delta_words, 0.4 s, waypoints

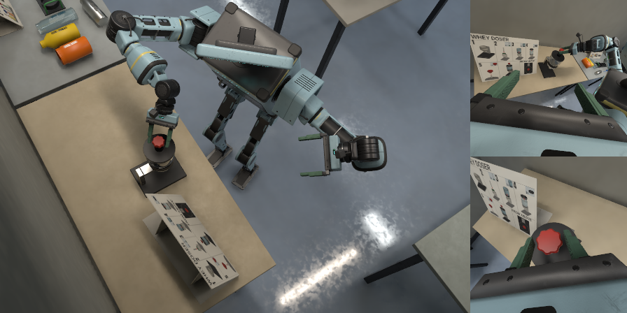R -148 1538 745, -15 72 -67, -98 0 22, 59. L 352 1329 611, -89 45 6, -5 -22 97, 110. Base. Camera 1836, 8 91 41, 100 -9 0

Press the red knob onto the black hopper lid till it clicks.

R right 10 up 43 away 44 tipaway 0 open 18 L right 0 tipaway 0 B501500500
